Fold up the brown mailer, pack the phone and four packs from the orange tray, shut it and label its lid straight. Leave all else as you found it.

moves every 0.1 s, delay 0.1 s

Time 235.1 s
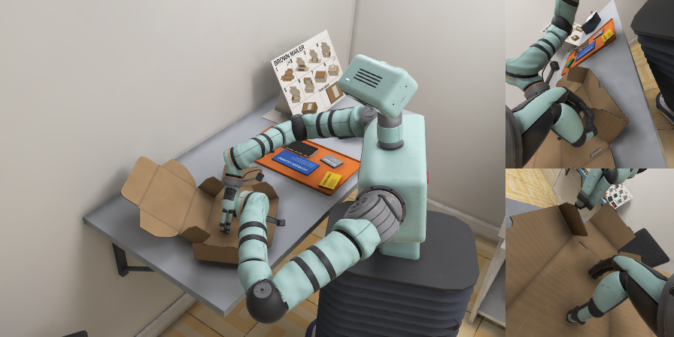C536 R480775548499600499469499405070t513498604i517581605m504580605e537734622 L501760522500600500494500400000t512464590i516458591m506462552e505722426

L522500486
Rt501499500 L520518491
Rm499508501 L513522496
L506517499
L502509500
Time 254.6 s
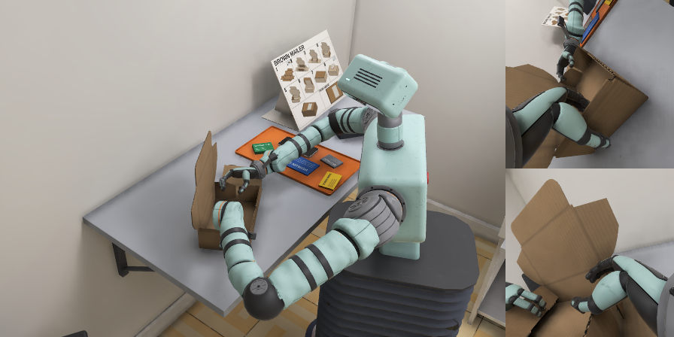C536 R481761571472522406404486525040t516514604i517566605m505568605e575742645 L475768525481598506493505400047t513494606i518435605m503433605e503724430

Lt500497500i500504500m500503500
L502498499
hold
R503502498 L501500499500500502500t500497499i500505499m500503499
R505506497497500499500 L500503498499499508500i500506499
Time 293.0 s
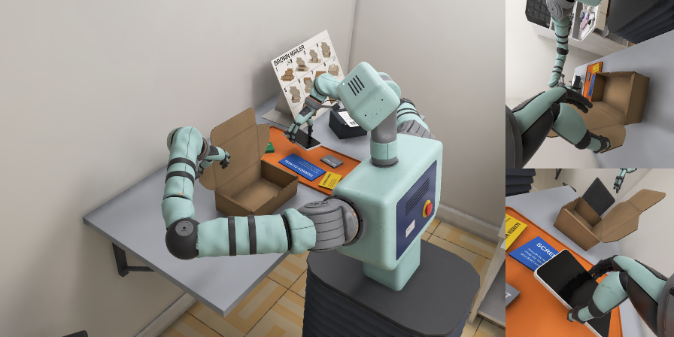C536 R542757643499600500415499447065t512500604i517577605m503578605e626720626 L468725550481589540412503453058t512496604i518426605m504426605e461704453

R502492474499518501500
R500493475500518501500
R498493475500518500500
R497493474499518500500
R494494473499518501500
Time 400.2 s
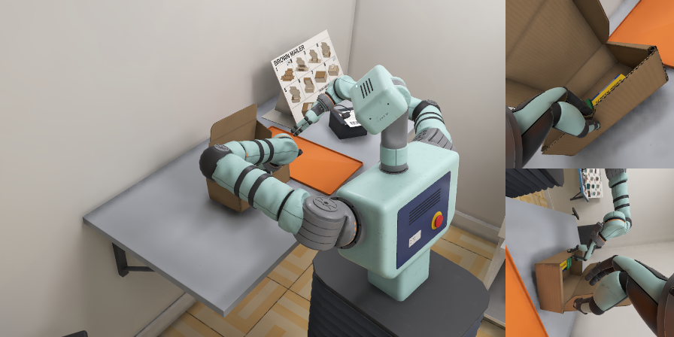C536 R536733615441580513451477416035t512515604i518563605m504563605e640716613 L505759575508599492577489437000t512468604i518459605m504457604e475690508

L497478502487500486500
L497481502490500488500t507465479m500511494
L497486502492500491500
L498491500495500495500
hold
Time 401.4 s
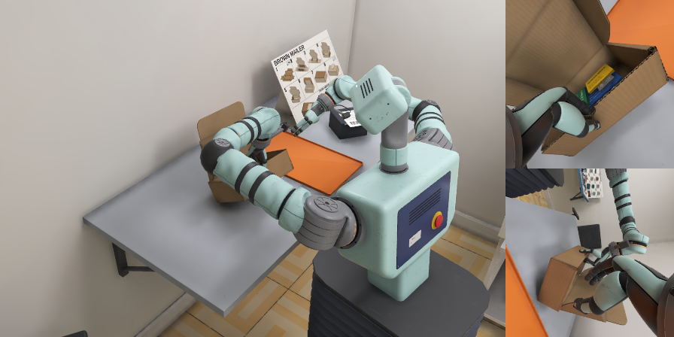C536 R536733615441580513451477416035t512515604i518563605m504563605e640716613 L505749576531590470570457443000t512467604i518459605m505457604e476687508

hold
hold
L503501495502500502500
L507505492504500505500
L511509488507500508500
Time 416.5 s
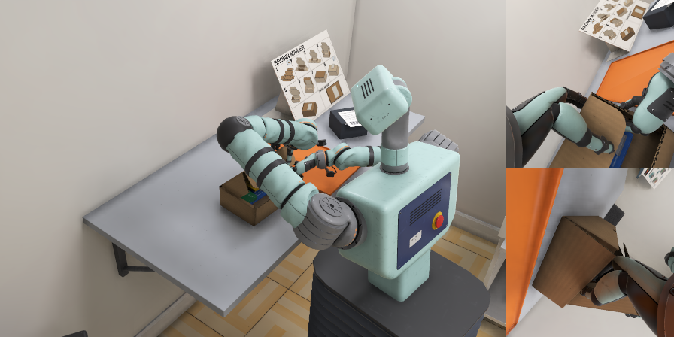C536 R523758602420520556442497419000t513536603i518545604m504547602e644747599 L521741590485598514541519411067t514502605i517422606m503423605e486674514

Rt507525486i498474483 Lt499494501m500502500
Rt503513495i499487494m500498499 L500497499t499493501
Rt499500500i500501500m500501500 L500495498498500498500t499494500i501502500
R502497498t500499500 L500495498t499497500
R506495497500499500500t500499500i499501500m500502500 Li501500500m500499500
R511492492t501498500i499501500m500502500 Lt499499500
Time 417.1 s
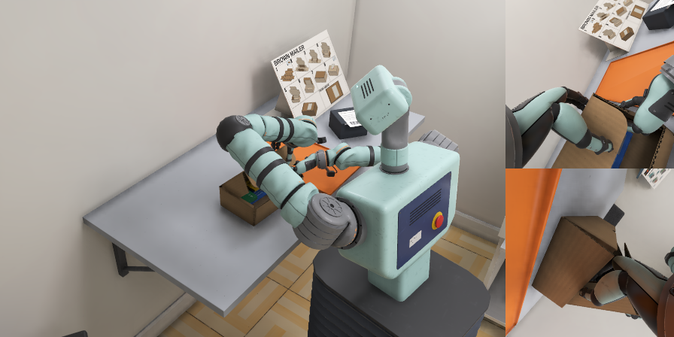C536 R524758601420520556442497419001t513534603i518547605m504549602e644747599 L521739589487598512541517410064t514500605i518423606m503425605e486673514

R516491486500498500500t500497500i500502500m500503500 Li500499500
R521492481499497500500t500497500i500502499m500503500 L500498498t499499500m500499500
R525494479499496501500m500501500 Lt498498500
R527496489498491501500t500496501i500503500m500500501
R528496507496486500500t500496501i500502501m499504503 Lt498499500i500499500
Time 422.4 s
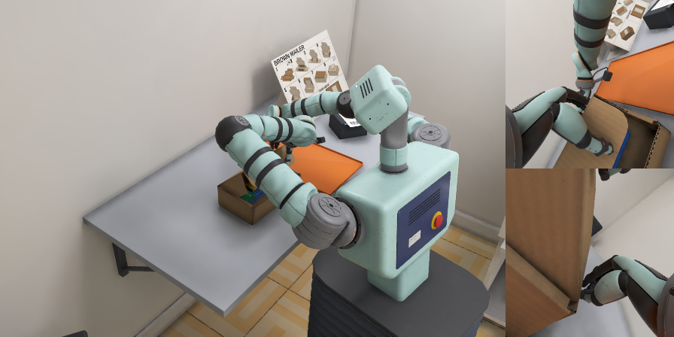C536 R493766609473595483430469436004t512531605i518547606m503548605e577698604 L520739590487598512541517410070t513502604i518419606m503420605e486673514

L495506503499499499500t499498501
R502499498 L491512505498498497500
L492514504498499497500
L496514502498500498500
Rt501500500 L500514499502500502500
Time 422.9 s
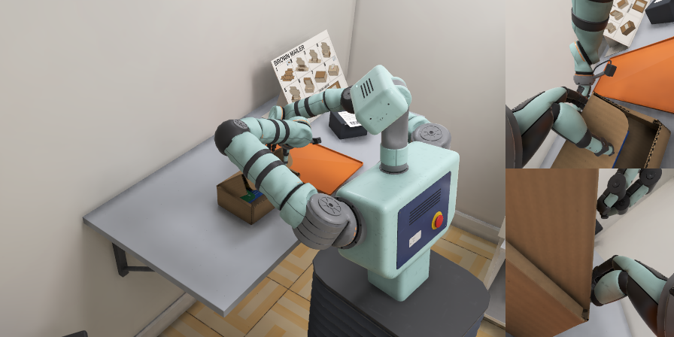C536 R494766608473595483430469436004t512531605i518548606m503548605e578698604 L517744591490599509543513411072t513504604i518419605m503420605e485677514

R501498498i500500499 L502513497506500506500t498495501
L503511496507501507500t498494501i500502500
L504510496506501506500
Ri500501500 L504509496504500504500t498493500i500503500
Ri500502501 L504508495501500502500
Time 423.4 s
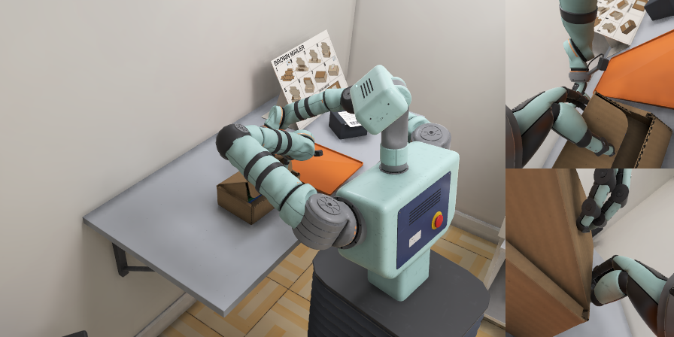C536 R494766608473595483430469435004t512531605i518547605m503548605e578698604 L518750591482597517542523412074t513504605i517417605m503420605e486681517

L504506496499500500500t498493500i500505501
L503505497
L502503498499501499500i501506501
Lt497494501i501507502
hold
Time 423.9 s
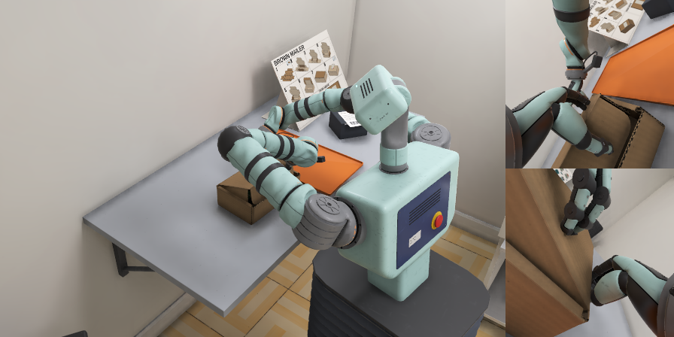C536 R494766608473595483430469435005t512531605i518549605m503548605e578697604 L519753590481596518542525412073t513502604i517416604m503418605e486683518

Li501508502m501502501
Rt501500500 L501500498499500499500t497497501i501506502m501499500
Ri500499500 L500500495498500498500t497500501i501502502m501496500
R502497500 L501501492497500497500t497499501i501504502m500497500
R508492509500503501500 L504501490496500496500t497503499i501499500m500493500
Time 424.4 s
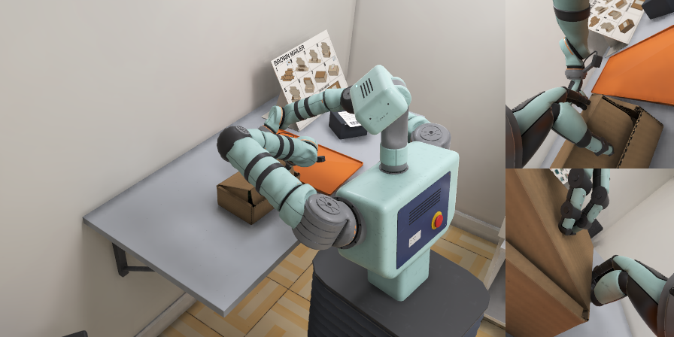C536 R494766608473595483430469435005t513531605i518548606m503548605e578697604 L520753589482597517542523412076t513504605i518416605m504417605e486683518

R515486520500507502500 L507501489495500495500t498503499
R522480530501510502500 L508503491495500495500t499505499i500501500
R526476536501511503500 L507506493495500495500t502504499i500501500m500499500
R529476537500511503500t499500500 L506508494495500496500
R530479536500512503500 L504509496497500497500
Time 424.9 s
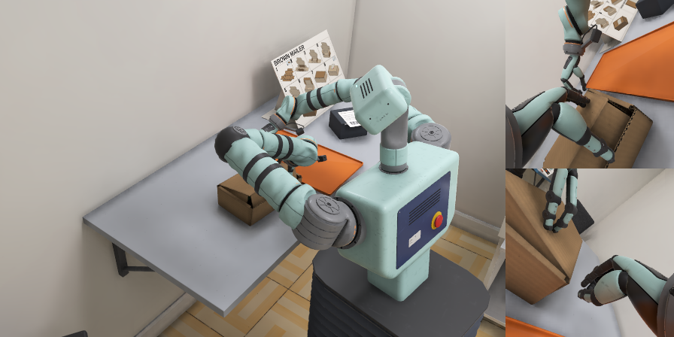C536 R503758621468594488423466445004t513531605i518548605m503548605e590691610 L522755585490599510544513411081t511509603i518413605m504410605e485683516

R528483530501514504500 L502510497i500499500
R526487523502516505500e534488506 L502508497m500501500
R525489519502517505500e535492505 L501504498i500497499
R526490518502518505500e537496504 Lm500502500
R526491519502518505500e535500503 L500495499m500503501
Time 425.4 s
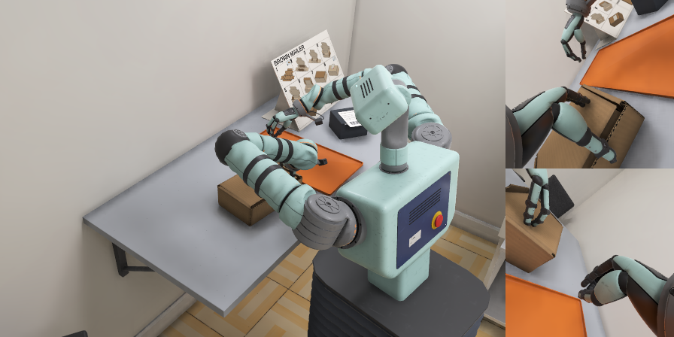C536 R519749639457590502413460471004t512531605i518548605m503548605e615684615 L523759584492599508544511411081t512510603i518412605m503408605e485686517

R526492519502517505500e535504501 L500488499i500498499e500491498
R527492518502517505500e536509500 L499480499i500499500e500485496
R527492517502517505500 L499474498500501500500t500498501i500503501m500503500
R528492515502517505500 L495474495501505502500t500496501i500505501m500504500
R530493513502517505500 L488478493503509503500t500495501i500506501m500504500
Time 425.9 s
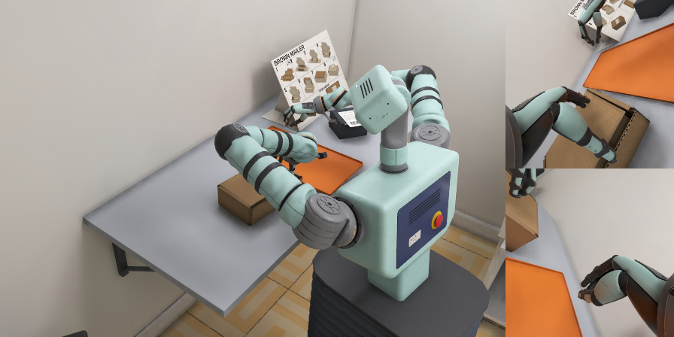C536 R533746649453586519412453496004t512531605i518548605m503548605e633686615 L523752584492599507544510411081t512510603i518412605m503412606e485680515

R532495512502517505500 L482484491504512504500t500495501i500505500m500504500
R534496511502518505500t500497500i500503500m500503500 L479490490504514505500i500504500m500504500
R537496510503518506500t500492500i500508500m500508500 L478492490505515505500t500497500i500504500m500504500
R539496508503518506500t500492500i500508500m500508500 L478492490505516505500t500497500i500504500m500504500
R536496505501518506500i500506500 L479493489505516505500i500504500m500504500
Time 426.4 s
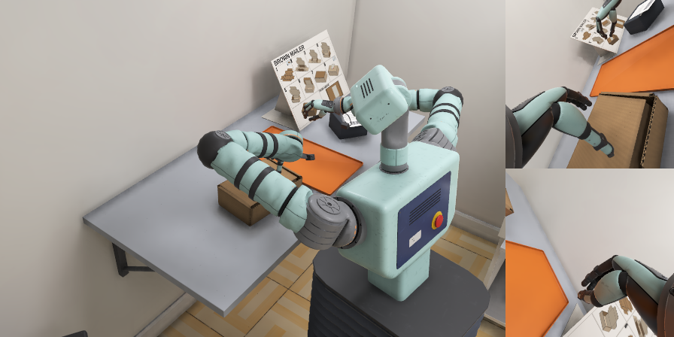C536 R551743657455581538420445523010t512528605i518551605m503551605e656704608 L513744580487598517521520404071t512503605i518421606m503418605e474678502

R532498503500518506500e522522484 L479493489505515505500t500498499i500503500m500505500
R531499501500518506500m500501500 L480493489505514505500t500497500i500504500m500505500
R531499500500518506500 L482493491504512504500t500496500m500505500
R532501500499518506500 L486495493503509503500t500496500i500503500m500505500
R534501499499518506500 L490496495502507502500t500496500i500504500m500505500
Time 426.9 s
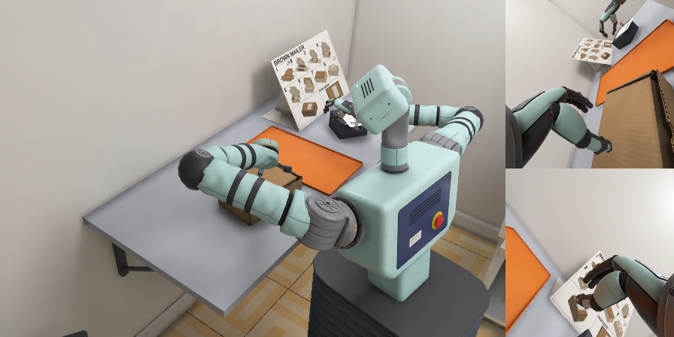C536 R570742659462576552438437547021t512522605i518556605m503556605e670715598 L502741576484594530491529405060t512499605i518427606m503426605e465680484

R535501498499518506500 L495497497501504501500t500496500m500505500
R536501497499519506500 Lt500496500i500504500m500505500
R537502496500519506500 Lt500496500i500504500m500505500
R536502495500517505500e512519479 Lt500496500i500505500m500505500
R530502495499514504500e509514483 Lt500496500i500505500m500506500
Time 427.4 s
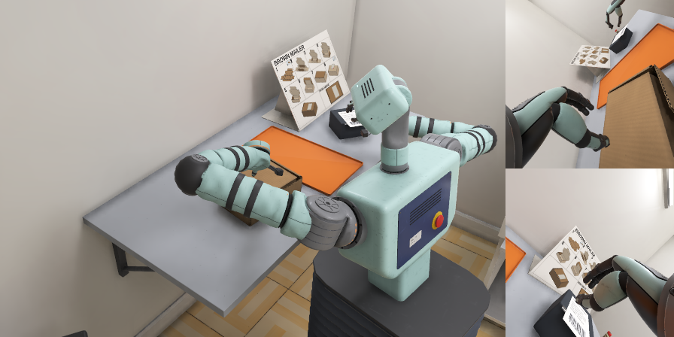C536 R590743659474574562464433565021t512522605i518557605m503557605e679725587 L500740575485593533484531406048t512493605i518432606m503433606e464680481

R523501495500511504500e505513487 Lt500496500i500505500m500506500
R513500497500507502500e501510493 Lt500496500i500506500m500506500
Re499505499 Lt500495500i500506500m500506500
Lt500495500i500506500m500506500
Lt500495500i500506500m500506500
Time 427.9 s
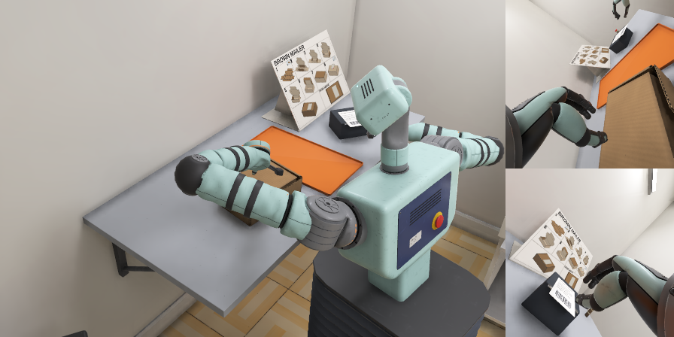C536 R601744657481573565479432570021t512522605i518557605m503557605e682730580 L500740575485593533484531406033t512487605i518441606m503442606e464680481

Lt500495500i500506500m500506500
Lt500495500i500507500m500506500
R499499499 L500499498t500494500i500506500
R498499499 Lt500494500
Lt500494500
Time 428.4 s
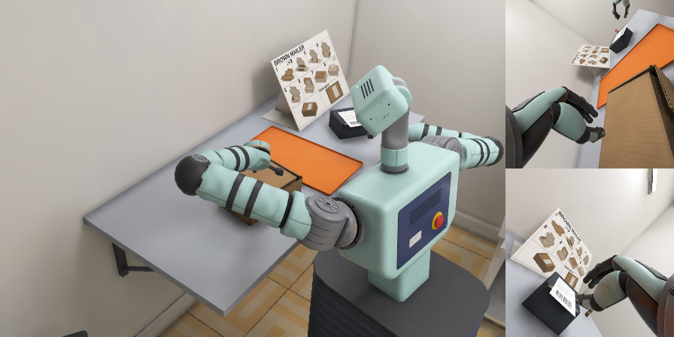C536 R601744657481573565479432570021t512522605i518557605m503557605e682730581 L500740575485593533484531406017t513480605i518450606m503451606e464680481

Lt500494500
Lt500494500m500501500
Lt500497499i500502499m500501499
R501502499503500502500 Lt500497500i500501500
R502510500509500503500 Lt500498500
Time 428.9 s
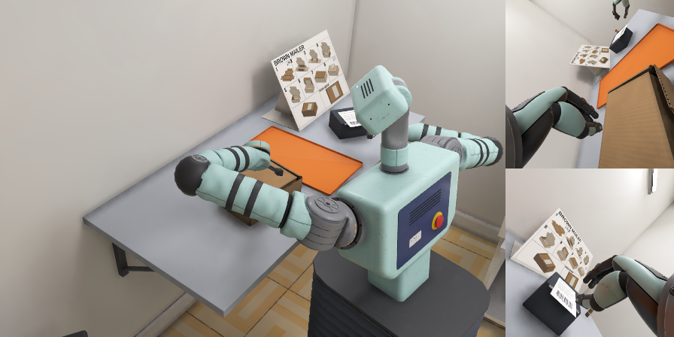C536 R600744657481573565479432570021t512522605i518557605m503557605e682730581 L500740575485593533484531406006t513471605i518453606m503453605e464680481

R503516501513500504500 Lt500498500
R503518501515501505500e490536479
R502517501514501504500e488534480 Lm500500501
R500515502513500503500e485532482
R499514503513500504500e483530485
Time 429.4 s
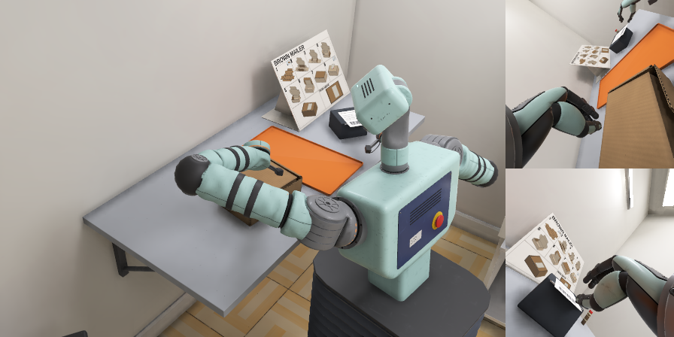C536 R602752659477556580485417553022t512522605i518557605m503557605e678747571 L500740575485593533484531406004t513469604i518453606m503453605e464680481

R498513503513500504500e481526487
R497512507510499503500e482520494
R495507514506499501500e484511506
R495503517e486505512
R495500516e489501513
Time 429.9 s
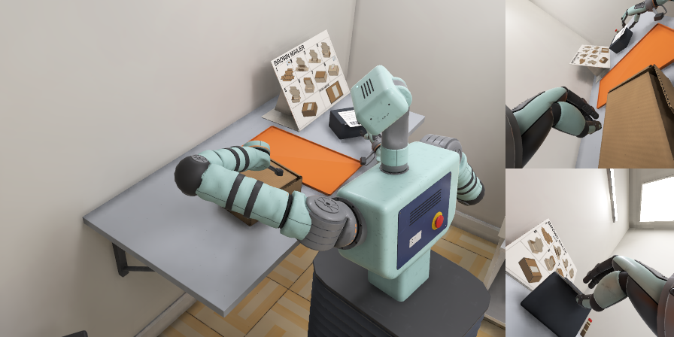C536 R600759664474538589489408536022t512522605i518557605m503557605e669759567 L500740575485593533484531406004t513469604i518453606m503453606e464680481

R497498510e492499510
R499497503e496500505
R500497500e498500502
Re499500502
Rt500506500i500495500m500495500
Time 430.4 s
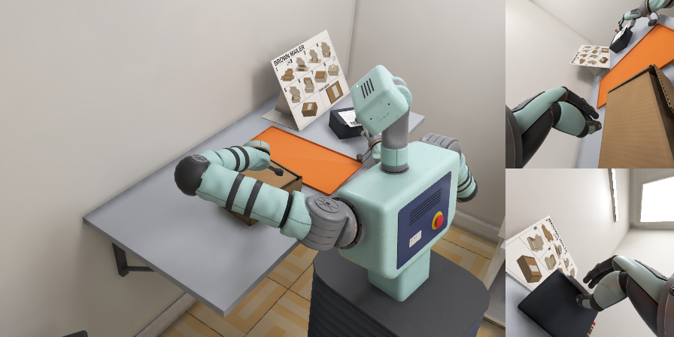C536 R599759669474538589489407536022t512522605i518557605m503557605e666759571 L500740575485593533484531406004t513469604i518453606m503453606e464680481

hold
Ri500494500m500495500
Rt500505500i500495500m500495500
Rt500503499i500497499m500499500
Rt501508498i500495498m500498499
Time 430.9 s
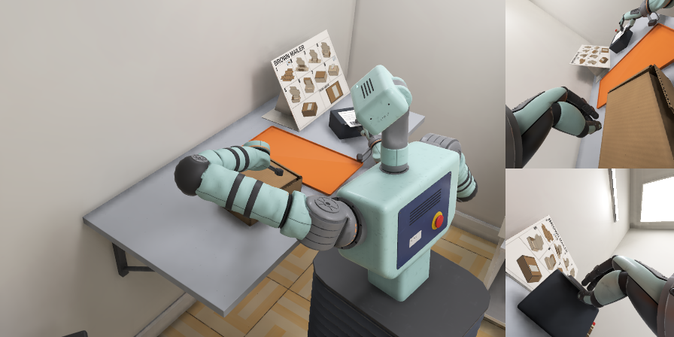C536 R599759669474538589489407536008t512529605i518549606m503550605e666759571 L500740575485593533484531406004t513469604i518453606m503453606e464680481

Rt500501500i500498500m500499500
Rt500505498i500496499m500498499
Rt501508497i499494498m500496499
Rt501510496i499493497
Rm500497499
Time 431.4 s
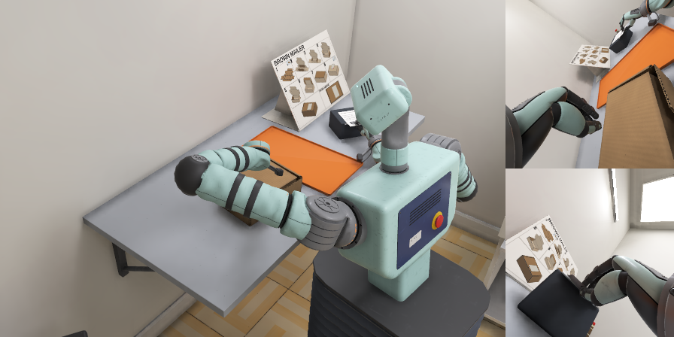C536 R598759669474538589489407536000t513535603i517546604m503547604e666759571 L500740575485593533484531406004t513469604i518453606m503453606e464680481

hold
hold
hold
R500495498
R500490498
R501479498
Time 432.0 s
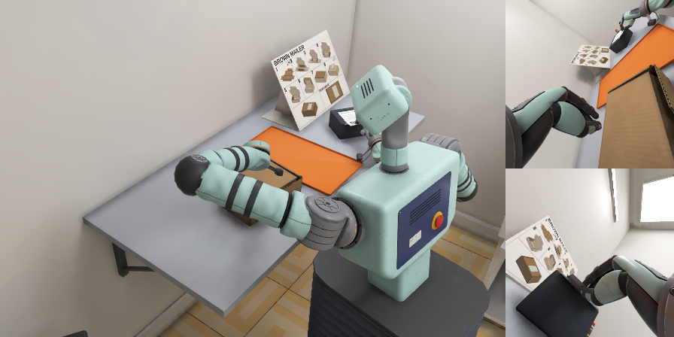C536 R598758669474538589489407536000t513536602i517545604m503546604e666759571 L500740575485593533484531406004t513469604i518453606m503453606e464680481

R501468497i500493498
R501459496e510485511
R500457497m500498499e510482514
R499473498m500497499e505488509
R500490499e500496503
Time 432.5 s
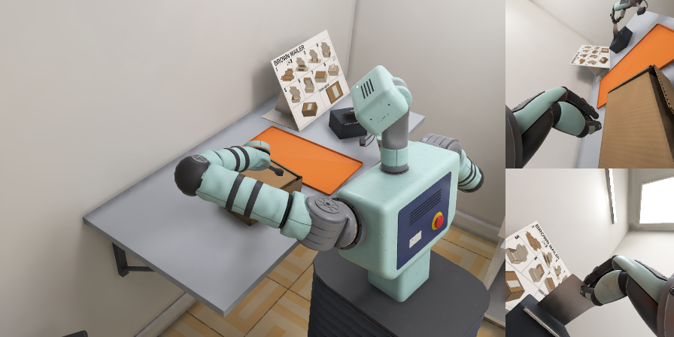C536 R599741669474538589489407536000t513536602i517544605m503546604e671753575 L500740575485593533484531406004t513469604i518453606m503453606e464680481

R500497499e499500501
Re499501501
hold
hold
hold
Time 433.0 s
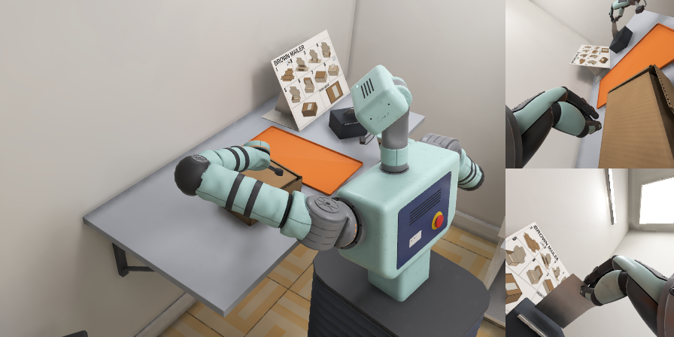C536 R599740669474538589489407536000t513536602i517544605m503546604e671751576 L500740575485593533484531406004t513469604i518453606m503453606e464680481

B500503501
B499513502
B498527502
R497495494501500500500 B497540503
B497550505
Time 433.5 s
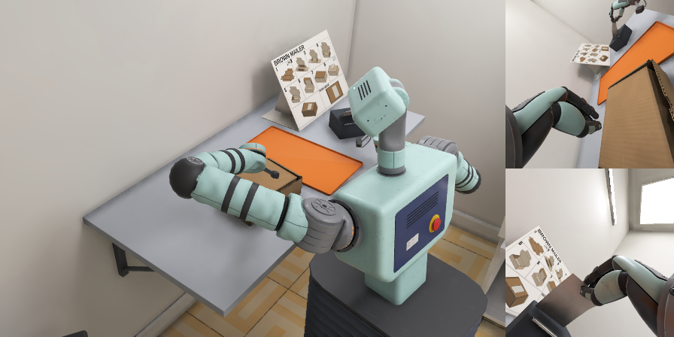C536 R593741664473538589489408536000t513536602i517544605m503546604e667751571 L494740569484593532485530406004t513469604i518453606m503453606e460680475

B496557505
B496559505
B496557505
B496552505
R502499501t500507498 B497543505
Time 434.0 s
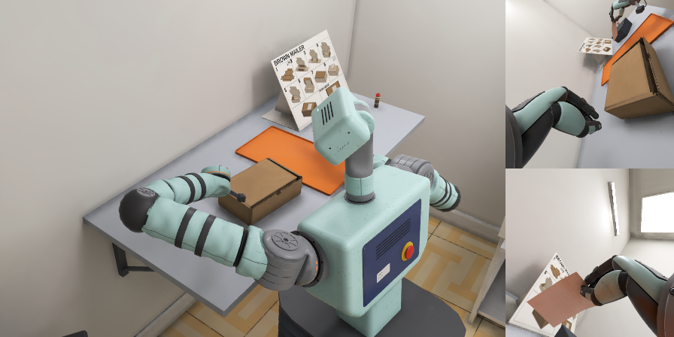C536 R567740639472537588488407535000t513536602i517544605m503546604e644752550 L470740543484593533487531406004t513469604i518453606m503453606e439680451

B498532503
B499519502
Ri500493497m501496499
hold
hold
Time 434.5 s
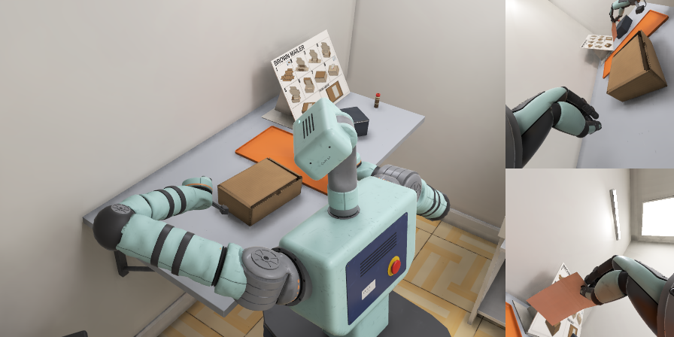C536 R557740631471537588488407535000t513536603i518544605m504546605e633752540 L462740533484593533488531406004t513469604i518453606m503453606e430680439

hold
hold
hold
hold
hold
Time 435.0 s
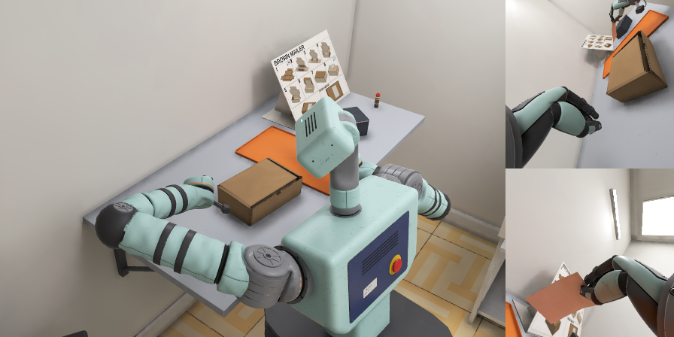C536 R558740631471537588488407535000t513536603i518544604m504545605e633752540 L462740534484593532488531406004t513469604i518453606m503453606e430680438

R493499490500498500500 L507500509500501500500t500498500i500504500m500503500
R484499479501495500500 L513502519t500495500i500505500m500505500
R477499471501493501500e498506496 L519504528500502500500i500505499
R472499466501491501500e497506496 L523504535500503500500t500498500i500504499m500501499
R470500464501489501500t500508497m500496497e496506496 L526505540501503500500t501489496i499509497m500504498
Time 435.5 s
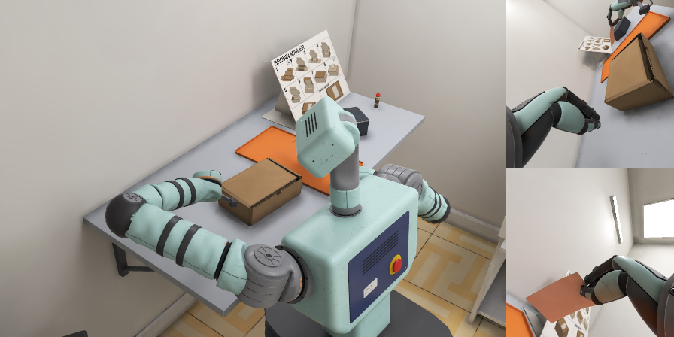C536 R550741622464536586486407534000t513536603i518544604m504545605e633753539 L469742544485593532485530406000t513466605i518457606m503457606e432682448

R469500462502489501500e494507496 L527505541501503500500t503477489i498517492m501508496
R468500461502489501500e492508497 L528505541501503500500t505466479i497524486m501512493
R468499462501490501500e489509499 L528504541501503501500t506466478i497525485m501512493
R468499462501491501500e487510500 L525504538501503501500
R468500461501491501500e486511500 L523504534501502500500m501511493
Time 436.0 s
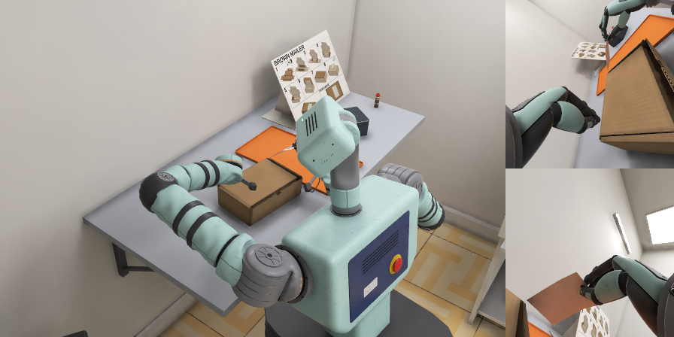C536 R532741601448534579482406529000t513536603i518544604m504545604e629758536 L484746567486593533480529407000t511459602i518462604m503460604e445685471

R467499461501490501500e484510500 L518502527501502500500t507471480i497520487
R468500462501490500500e484509500 L512501518t507472481m501510494
R472503466501491500500e486509499 L506499508t507471480i497521487m501511494
R478508471501492501500t502508497e489509497
R489512482 L500498499
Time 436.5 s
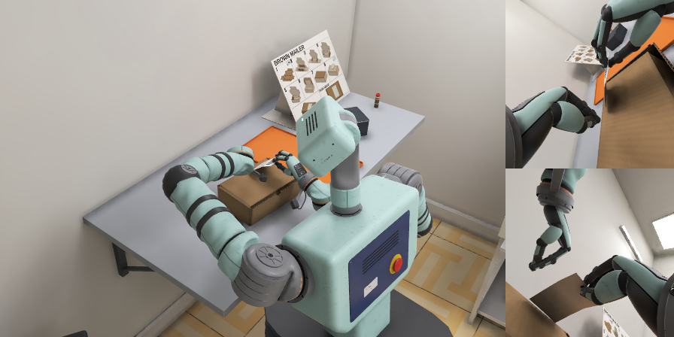C536 R515743582436532570479405524000t512536603i518544604m504545604e621764535 L491747579487593533478530407000t511459602i518462604m504460604e456688482

R499515491 Lt506473483i497519489m500510494
R503514495 Lt504483492i498511494m500506497
R504512495
R504512495500499499500 Lt504485493i498510495m500505497
R503510496 Lt505475485i497517490m501509495
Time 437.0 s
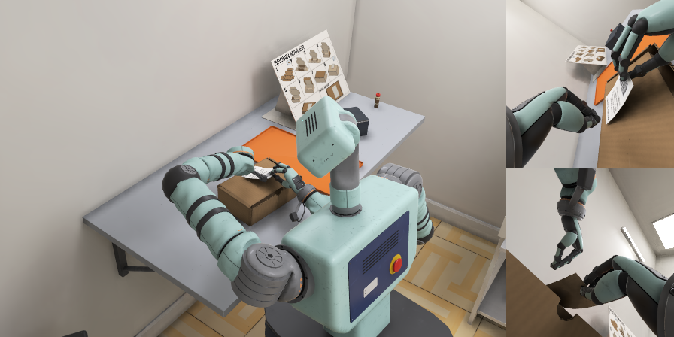C536 R515751578434531568479405523000t512536603i518544604m504545604e621767530 L491747579487593534477530407000t511460603i518461604m503460604e456688482

R501506497 Lt506472483i497519489m501510494
Lt506472482i497520488
Lt506475484i497517489
Lt506476485i498517490m501509495
Lt506475484i498517490m501510494
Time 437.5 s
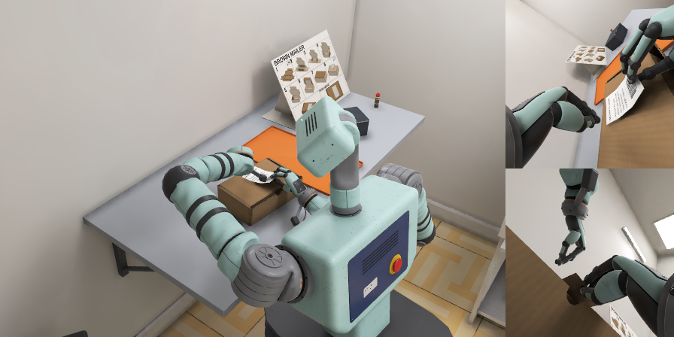C536 R515754577434532568478405523000t512536603i518544604m504545604e622767529 L491747579487593534478530407000t511458602i518463604m503460604e456688482

Lt506472481i497519488m501511493
Rt503509497m500497499 Lt506471480i497520487
Lt506472481i497519488
hold
hold
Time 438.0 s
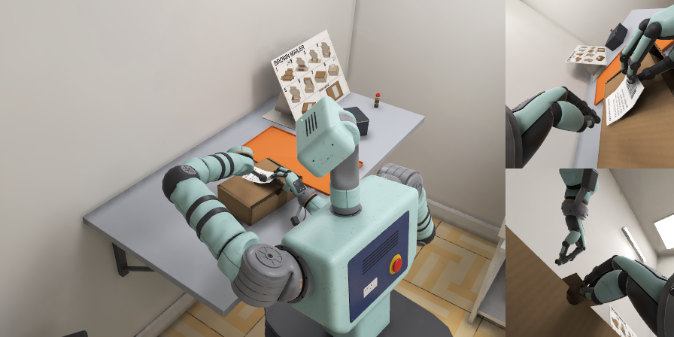C536 R515754577434532568478405523000t513536603i518544604m504545604e622767529 L491747579487593534478530407000t511457602i518463603m503460604e456688482

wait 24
Rt504509496m500496498
hold
hold
hold
hold
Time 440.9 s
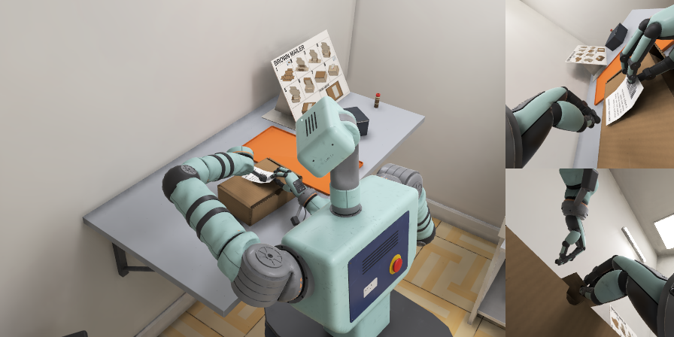C536 R515754577434532568478405523000t514536603i518544604m504545604e622767529 L491747579487593534478530407000t511457602i518463603m503460604e456688482

hold
hold
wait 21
R500498498500503500500
R500498497500506500500
R500498496500507500500
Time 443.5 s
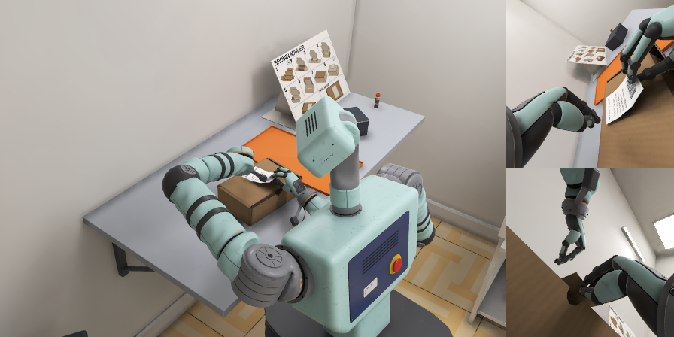C536 R515754577436532570479405524000t514536603i518544604m504545604e622767528 L491747579487593534478530407000t511457602i518463603m503460604e456688482

R500498496500507500500
R500498496501507500500
R500498496501506500500
R500499497500504500500
Rt502509497i499493497
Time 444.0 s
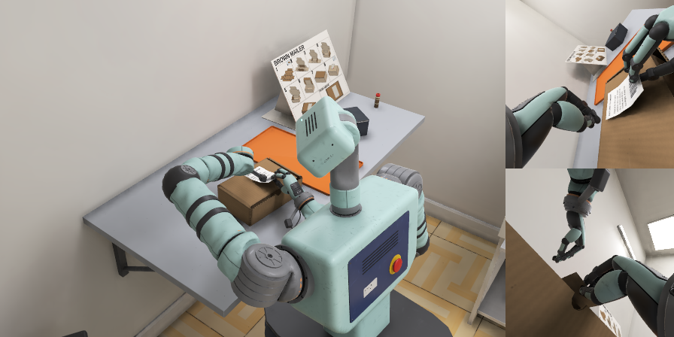C536 R515754576445531577481405525000t514536603i518544604m504545604e617772523 L491747579487593534478530407000t511457602i518463603m503460604e456688482

hold
hold
hold
hold
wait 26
L507505508
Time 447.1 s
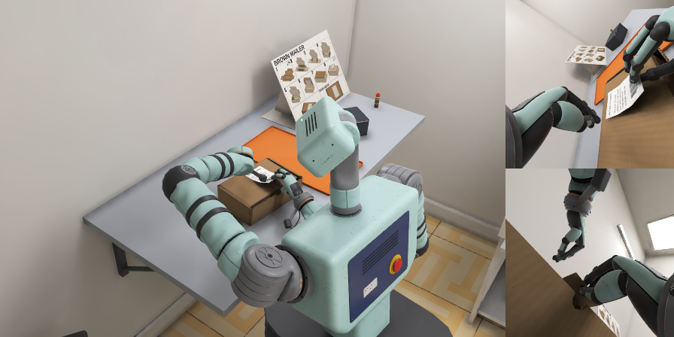C536 R515754576445532578482405526000t513535603i518544604m504545604e616772522 L491747579487593534478530407000t511457602i518463603m503460604e456688482

L515511519500499500500
L518513525
L518513526
L514510520501500500500
L508507512e520510509
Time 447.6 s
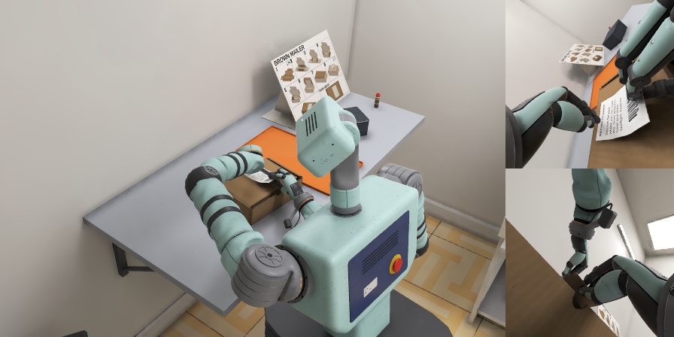C536 R515754576446532578482405526000t514535603i518544604m504545604e616772522 L499754590486594533478529407000t511457602i518463603m503460604e468694490

L502507505e512508506
Rt501507497i499495498m500498499 L500506501
Rt500502499i500498499m500499499 L500503500
Rt500499500i500501500m500501500 L500502499
Rt500499500i500502500
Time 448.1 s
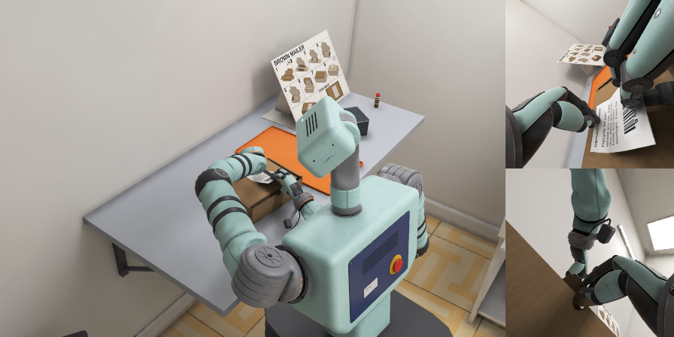C536 R515754576445532578482405526000t513535603i519544604m504545604e616772522 L500757593487593534478530407000t511457602i518464603m503460604e473698493

Rt500498500i500502500m500502500 Lt507473481i497519488
Rt500497500i500503500m500503500
Rt500496500i500503500m500503500
hold
R501498499
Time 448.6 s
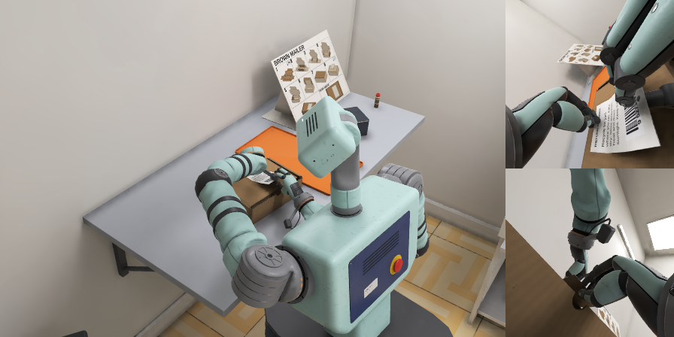C536 R515754576445532578482405526005t513531603i518548604m504549604e616772522 L500757593487593534478530407000t511456601i518464603m503460604e473698493

R503498496t501499500
R506498493e507497499
R512497487
R518496483t499502499
R524492490t499503499
